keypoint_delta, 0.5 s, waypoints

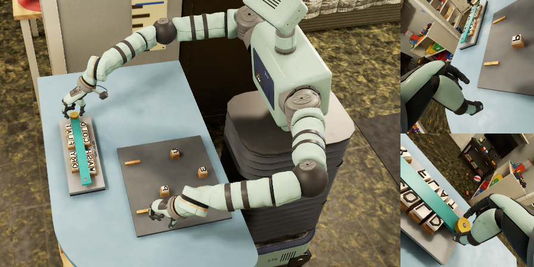R -344 1254 1262, -1 100 0, -94 -1 -33, 20, tips 12 17 105, 14 63 106, 5 37 59. L -17 1203 805, 0 100 0, 90 0 -43, 27, tips 12 -12 104, 13 -67 105, 5 -36 62. Base. Camera 1308, 5 72 69, 100 -8 0

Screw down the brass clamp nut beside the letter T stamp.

R500500500481500493519500507t490516500i511484499m500500499 L500500500t500500500i500500500m500500500 B500500500
